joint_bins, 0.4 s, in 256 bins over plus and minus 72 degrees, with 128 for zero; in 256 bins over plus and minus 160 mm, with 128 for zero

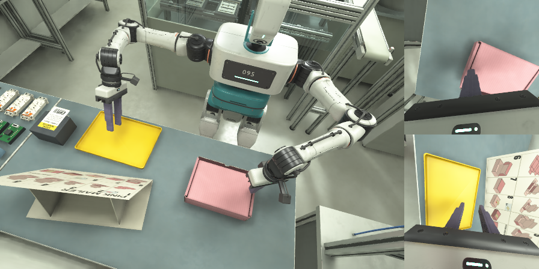R joints 76 92 -58 112 89 -80 -69, 455 -458 994, 46 3 -89, 89 -1 46, 44. L joints 104 26 -95 76 104 -90 78, 539 126 962, 0 -7 -100, 48 -87 6, 0. Torso joints 306. Base. Camera 837 -46 1701, -53 -8 -84, -27 96 8

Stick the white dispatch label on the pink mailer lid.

133 155 109 113 147 157 84 103 122 125 147 94 142 122 61 0 129 128 128 128
